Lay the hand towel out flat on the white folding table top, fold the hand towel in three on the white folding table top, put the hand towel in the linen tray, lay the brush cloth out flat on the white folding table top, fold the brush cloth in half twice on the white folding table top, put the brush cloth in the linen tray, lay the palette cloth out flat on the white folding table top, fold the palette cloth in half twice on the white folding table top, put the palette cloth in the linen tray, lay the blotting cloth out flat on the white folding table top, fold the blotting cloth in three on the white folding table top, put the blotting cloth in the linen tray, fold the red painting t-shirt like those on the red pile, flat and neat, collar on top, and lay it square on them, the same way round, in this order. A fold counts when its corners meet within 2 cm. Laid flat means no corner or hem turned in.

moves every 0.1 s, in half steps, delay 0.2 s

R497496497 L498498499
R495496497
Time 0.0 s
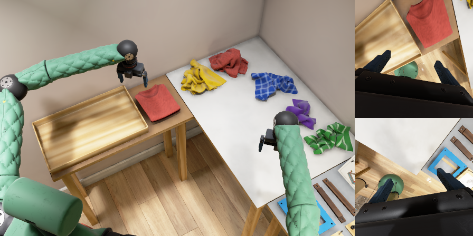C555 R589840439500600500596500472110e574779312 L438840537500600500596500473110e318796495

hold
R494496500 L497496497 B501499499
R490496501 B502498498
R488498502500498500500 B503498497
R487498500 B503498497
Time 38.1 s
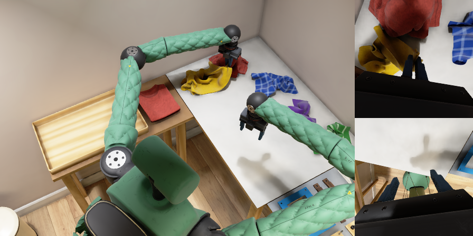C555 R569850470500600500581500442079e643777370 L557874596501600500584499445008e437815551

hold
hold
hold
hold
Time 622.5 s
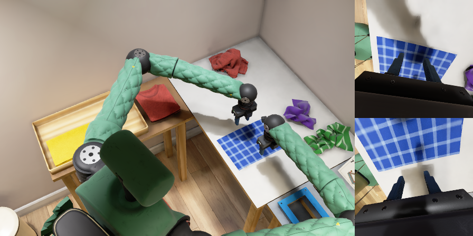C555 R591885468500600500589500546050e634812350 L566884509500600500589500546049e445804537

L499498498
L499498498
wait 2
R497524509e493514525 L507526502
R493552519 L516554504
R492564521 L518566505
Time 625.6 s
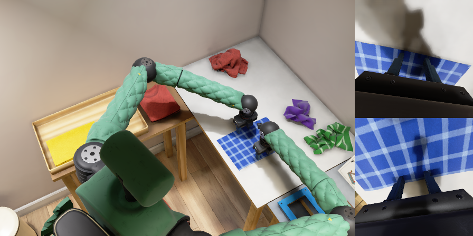C555 R590906473500600500589500546049e631822357 L570906511500600500589499546049e450815534

hold
hold
hold
hold
hold
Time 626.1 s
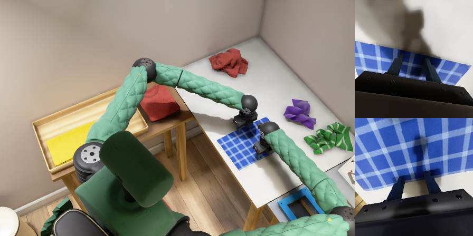C555 R590906473500600500589500546050e631822357 L570906511500600500589499546049e451816534

R498504499500500500495 L498504499500500500495
hold
R499504498500500500495 L498502499500500500495
hold
R498502499
L498504499
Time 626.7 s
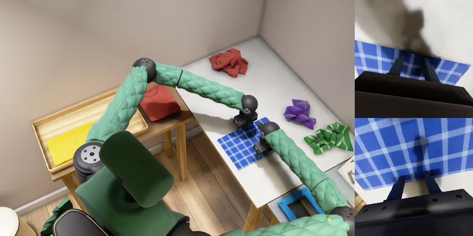C555 R590906474499600500589500546050e631822357 L570906511500600500589500546045e451816534

hold
L498502499
R498504499500500500494 L498502499500500500494
hold
hold
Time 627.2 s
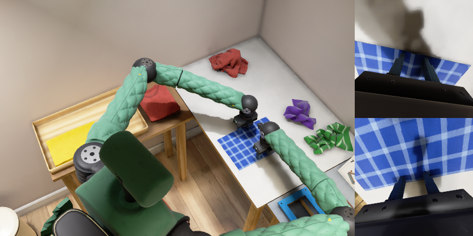C555 R590906474500600500589500546039e631822357 L570906511500600500589500546045e451816534

R498502499 L498504499
hold
hold
R499504498499500498494 L498502499500500500494
hold
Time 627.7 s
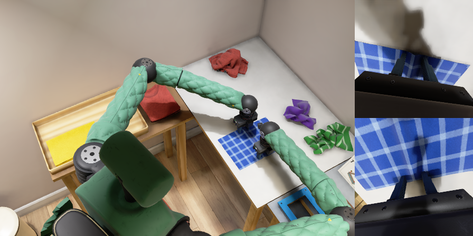C555 R590906474500600500589500546039e631822357 L570906511500600500589499546039e451816534

R498502499500500500494 L498504499
hold
R498504499500500500494 L498504499500500500493
hold
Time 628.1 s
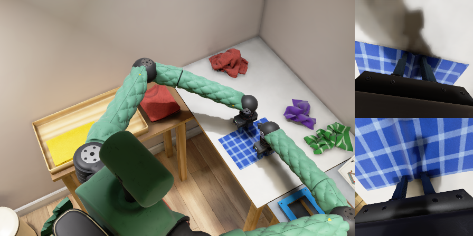C555 R590906474500600500589500546034e631822357 L571906511500600500589499546034e451816534

R498502499500500500494 L498502499
hold
R499504498500500500493 L498504499500500500494
hold
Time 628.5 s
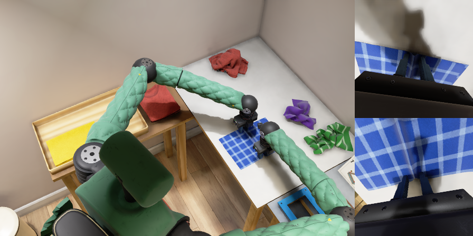C555 R590906474500600501589500546028e631822357 L571906511500600500589499546027e451816534

hold
R498502499
R498502499499500498494 L498502499500500500494
R498504499
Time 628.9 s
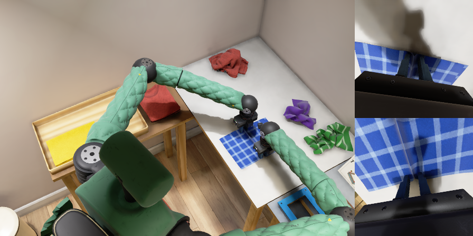C555 R590906474500600501589500546022e631822357 L571906511500600500589499546022e451816534

L497504497
hold
R497502497498500501494 L498504499498500501493
hold
R499504498500500500500
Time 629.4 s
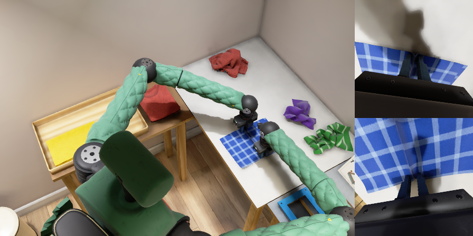C555 R590906474500600501589500546017e631822357 L571906511501600501589499546017e451816534

hold
R499504498500500500496 L498502499500500500497
hold
L496504499
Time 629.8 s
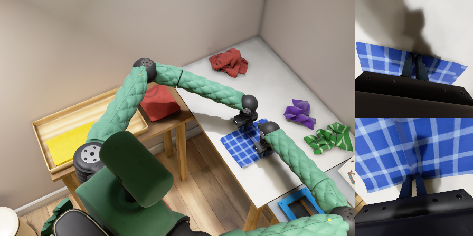C555 R590906474500600500589500546011e631822357 L571906511500600500589500546010e451816534

R497502497
L498504499500500500495
hold
R499504498
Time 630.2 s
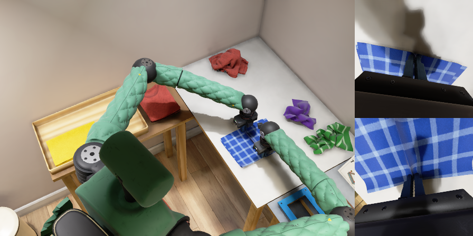C555 R590906474500600500589500546006e631822357 L571906511500600500589500546003e451816534

hold
hold
hold
hold
hold
hold
hold
R499502498
hold
hold
R498504499 L498502499
hold
L498504499
hold
R499502496
hold
R498504499
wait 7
R499502498
hold
hold
R497504497
L498502499
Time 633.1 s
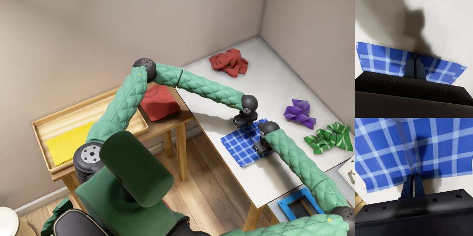C555 R590906474500600500589500546006e631822357 L571906511500600500589500546003e451816534

hold
L498504499
hold
R499502498
hold
R498504499
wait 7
R499502496
hold
hold
R498504499
hold
hold
L498502499
hold
hold
R499502496500500500504 L498502499500500500514
L498502499500500500507
R498502499 L498500499
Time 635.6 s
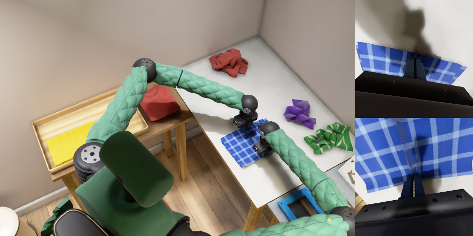C555 R590906474500600500589500546006e631822357 L571906511500600500589500546003e451816534

hold
hold
R498500499 L498500499500500500497
hold
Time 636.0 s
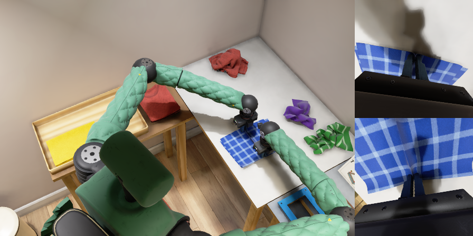C555 R590906474500600500589500546006e631822357 L571906511500600500589500546010e451816534

L498502499500500500506
R497500497500500500497
L496500499
R499500498
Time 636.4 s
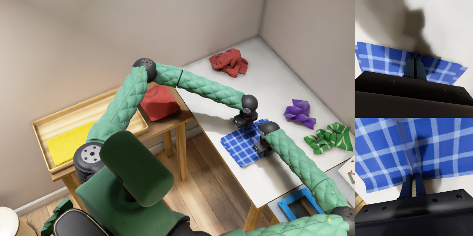C555 R590906474500600500589500546010e631822357 L571906511500600500589500546004e451816534

R499502498499500498505
L498502499
R498500499
hold
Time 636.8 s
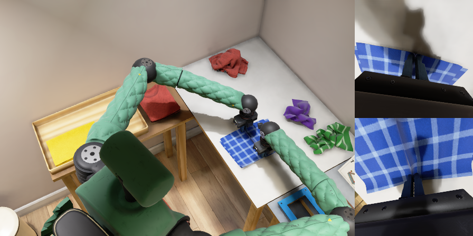C555 R590906474500600500589500546005e631822357 L570906511500600500589500546009e450816534

L498500499
hold
L498502499
hold
hold
L498500499
R498502499
hold
L498502499
R499500498
hold
L498500499
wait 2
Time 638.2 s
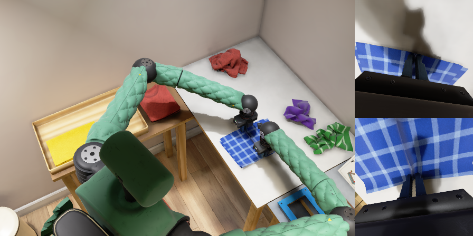C555 R590906474500600500589500546010e631822357 L571906511500600500589500546009e451816534

R498502499 L498502499
hold
R498500499 L498500499
hold
hold
L498502499
hold
L498500499
hold
hold
hold
L498502499
hold
L498500499
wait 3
L498502499
hold
L498500499
hold
R498502499500500500509 L498502499502500499509
hold
R499500498 L498500499500500500500
hold
hold
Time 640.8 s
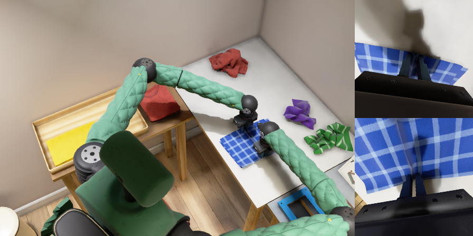C555 R590906474500600500589500546010e631822357 L571906511501600501589499546018e451816534

hold
hold
L498502499
hold
hold
L498500499
hold
hold
hold
L498502499
hold
hold
L498500499
hold
hold
hold
L498502499
hold
L498500499
hold
hold
hold
hold
L498502499
hold
hold
L498500499
hold
hold
hold
L498502499
hold
L498500499
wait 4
L498502499
hold
hold
L498500499
hold
hold
hold
L498502499
R498500499500500500510 L498502499500500500510
hold
L498500499
hold
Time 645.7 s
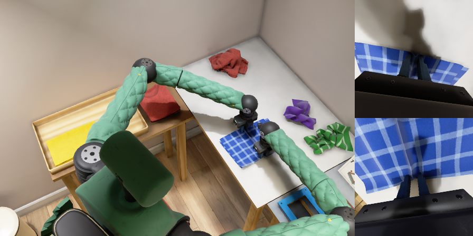C555 R590906474500600500589500546019e631822357 L571906511500600500589500546018e451816534

R498502499
hold
R499500498500500500510 L498502499500500500511
hold
hold
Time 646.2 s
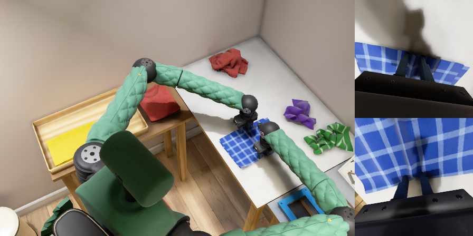C555 R590906474500600500589500546028e631822357 L571906511500600500589500546027e451816534

R498500499
R498500499500500500510 L498500499500500500510
hold
hold
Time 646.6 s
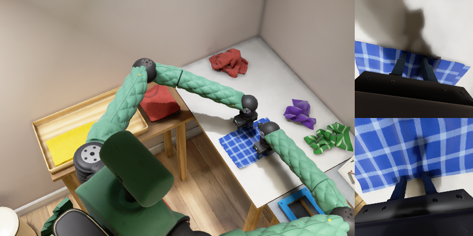C555 R590906474500600500589500546047e631823357 L571906511501600500589500546046e451816534

R498502499
R498500499499500498506 L497502497500500500507
hold
L498500499
hold
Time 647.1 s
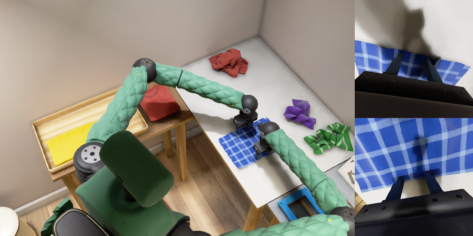C555 R590906474500600500589500546053e631823357 L571906511501600500589499546054e451816534

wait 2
R493486496500500500500 L493486496
R489470493 L488470493
R488460493 L486460494
R487456491 L488458493
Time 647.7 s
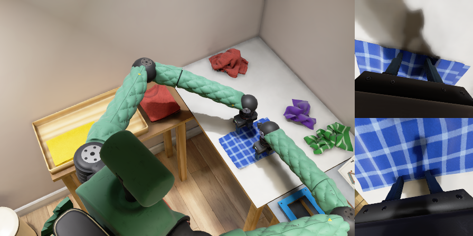C555 R590905473500600500589500546054e631822357 L570904510500600500589500546054e450816534

R487458491 L487460491
R489464493 L488466493
R493476496 L491478497
L495490497
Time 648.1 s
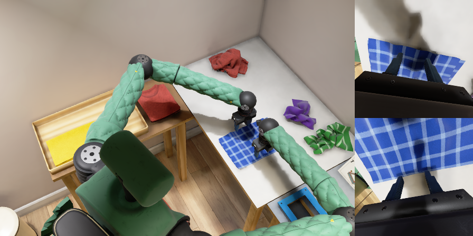C555 R587896472500600500589500546054e632819355 L567896509501600500589499546054e447812535

hold
hold
R468508483500500500479e497506509 L470508482500500500478
R438518467500500500460 L439518464500498500460
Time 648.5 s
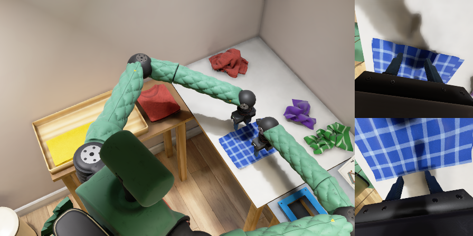C555 R587895472500600500589500546054e633818355 L567895509500600500589500546054e446811536

R424522464498500501464 L427522459500498500460
R430522469 L437520465500500500465
R443526476 L447526470e478514503
R458526479 L458526477
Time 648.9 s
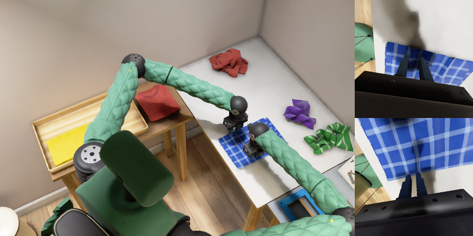C555 R575898466500600500589500546013e632820355 L555898502501600500589499547015e439812537

R476514489 L478514488
R490504495 L492504494
hold
hold
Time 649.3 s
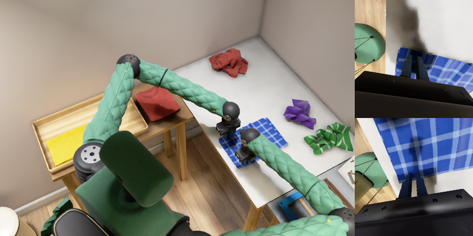C555 R568903463500600499589501546013e631824356 L549903499501600500589500546012e433814538

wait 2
R500502500 L499502498
R500508500 L499508498
R500512500e496506507 L499512498
R500510500 L499510498
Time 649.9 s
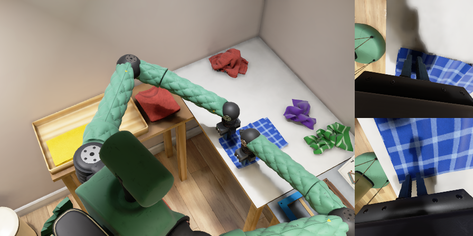C555 R568903463500600499589501546013e631824356 L548903499500600500589500546012e433814538

hold
R497500497 L499500496
hold
hold
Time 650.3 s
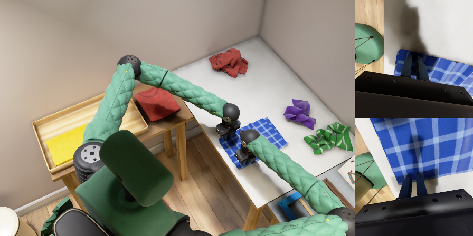C555 R568906463500600499589501546013e631825357 L549906499500600500589500546012e434815538

L499500498
L499502498
L499498498
hold
L499498498
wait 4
R499500498
R498504499
R497506497
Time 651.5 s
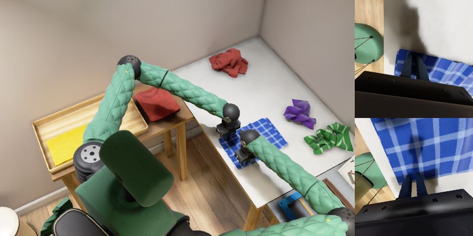C555 R568906463500600499589501546013e631825357 L549906498500600500589500546012e434815538

R499496498
hold
hold
hold
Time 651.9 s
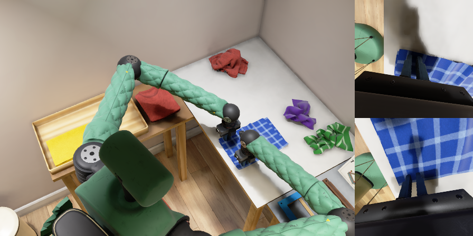C555 R568906463500600499589501546013e631825357 L549906498500600500589500546012e434815538

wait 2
R497498497 L497498497
R489498493 L490498495
R483500491 L483498491
R480500489 L480498489
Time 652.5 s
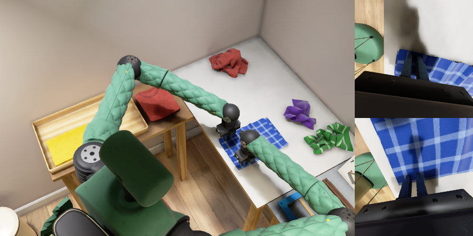C555 R567906463500600499589501546013e631825357 L548906498500600500589500546012e434815538

R480500489 L479498487
R479500487 L479498487
R479498487 L480500489
R479500487 L480498489
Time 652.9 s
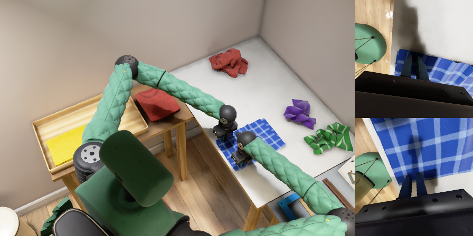C555 R563906461500600499589501546013e631826357 L544906496500600500589500546012e431815538

R482500489 L482498489
R480498489 L481500487
R479500487 L480498489
R479500487 L479498487
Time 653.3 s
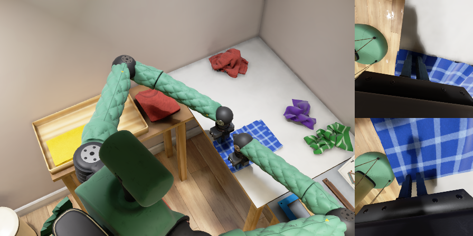C555 R560906459500600499589501546013e630826357 L541906494500600500589500546012e428815538

R482498489 L482498489
L489498493
hold
hold
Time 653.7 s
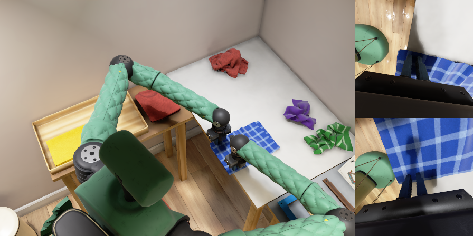C555 R556906457500600499589501546013e630827358 L537906492500600500589500546012e425815539

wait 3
R497498497 L494500495
L492500494
R497500497
hold
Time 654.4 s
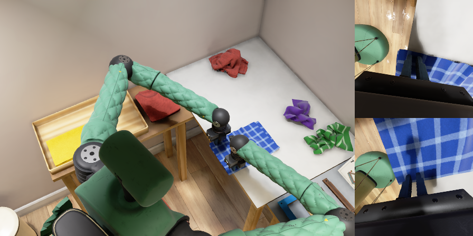C555 R556906457499600499589501546013e630828358 L536906492500600500589500546012e425815539

hold
hold
hold
R498478499507500488507 L497480497507500488507
R495460497515500475516 L494462495513500475517
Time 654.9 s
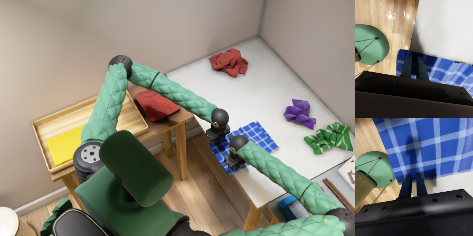C555 R555906456500600499589501546013e630828358 L536906492500600500589500546012e424816539

R485464492517500468500 L487464491518500470500
R477480486515500468524 L479480487517500468526
R475492485515500468500 L477492486515502468500
R475496487515500468510e485498546 L477496486515502468519
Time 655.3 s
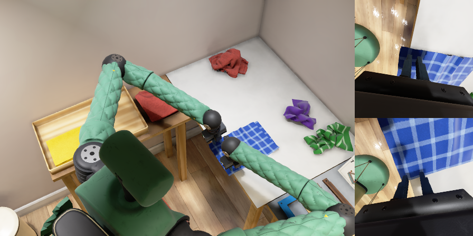C555 R553900455517598509587481545037e630824360 L534900491517598510587480545017e417814539

R475498487515500468500 L479496485515502468500
R477498486516500470507 L477498486515500468507e448524493
R481508487516500470500 L484506488516502470500
R489520491515500473506 L491520490515502473506
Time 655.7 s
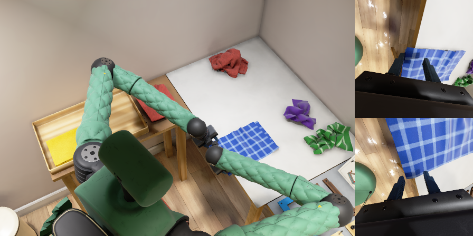C555 R548900453539590520580456542055e627824369 L529900488540590520580456541054e404818538

R494530495515500473500 L496532495513502473500
R499534496513500475500 L497536497513502475500
R499522496 L497524497508502485500
R499506496503500495500 L499508496
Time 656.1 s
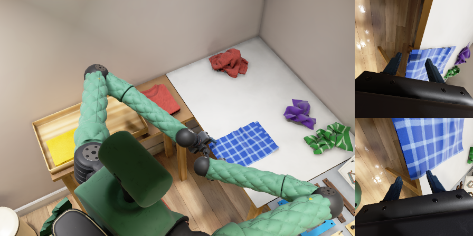C555 R546905452556578529569437536061e622828378 L527905487557577528569437534060e395826536

hold
hold
R501498498
hold
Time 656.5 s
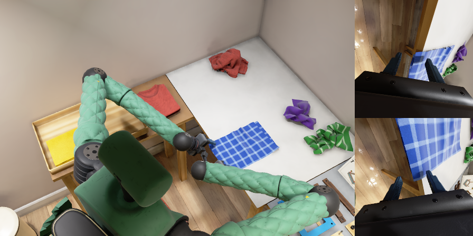C555 R546907451559574531566433534061e621831381 L527907487561574529567433532060e392831535

R501500498
R503500497
hold
hold
hold
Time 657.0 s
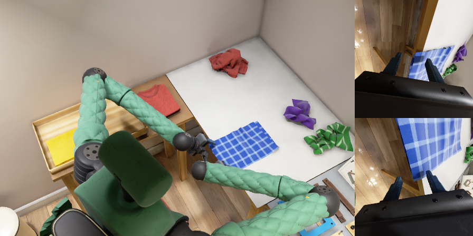C555 R546907451559575531566433534061e621831380 L527907487561574529567433533060e392830535

R512502505e501490498 L512502505
R522508512 L524506511
R530506516 L531506514
R529504512500500500503 L529504512502500499503
